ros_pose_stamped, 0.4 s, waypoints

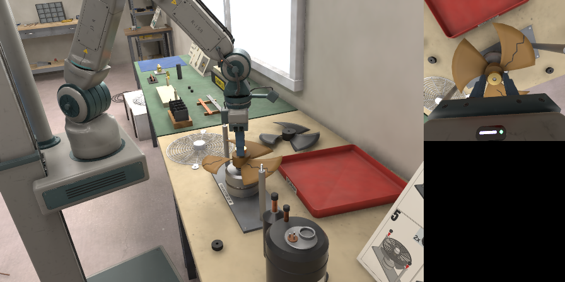R 386 -298 145, 0 0 -100, -58 -82 0, 38. Camera -35 -970 560, 40 80 -44, 87 -48 -8
pose: {position: {x: 0.3856, y: -0.2985, z: 0.1452}, orientation: {x: -0.953, y: 0.302, z: -0.001, w: 0.000}}
gripper: {position: 0.0384}

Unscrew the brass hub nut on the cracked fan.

pose: {position: {x: 0.3849, y: -0.2987, z: 0.1455}, orientation: {x: -0.689, y: 0.725, z: 0.003, w: 0.000}}
